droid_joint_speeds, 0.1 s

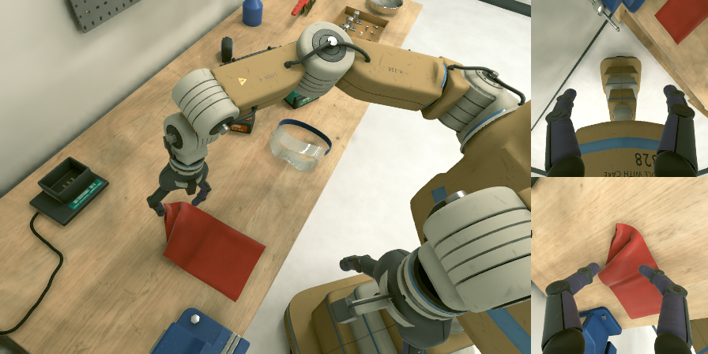R joints 105 21 -114 49 -73 16 -74, 570 -325 89, 21 0 -98, -95 -23 -21, 58, tips 0 -38 146, 0 37 147. L joints 147 -14 -117 75 -63 63 -89, 347 4 277, 0 0 -100, 0 -100 0, 126, tips 0 75 146, 0 -74 147. Torso joints 504. Camera 536 38 709, -22 -52 -82, -96 27 9

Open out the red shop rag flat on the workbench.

[-0.12, -0.14, 0.07, -0.45, -0.09, 0.13, 0.39, 0.52, 0.000, 0.000, 0.000, 0.000, 0.000, 0.000, 0.00, 0.00, 0.00, 0.00, 0.00, 0.00, 0.00, 0.00, 0.000, 0.000, 0.000, 0.000, 0.000, 0.000, 0.000]
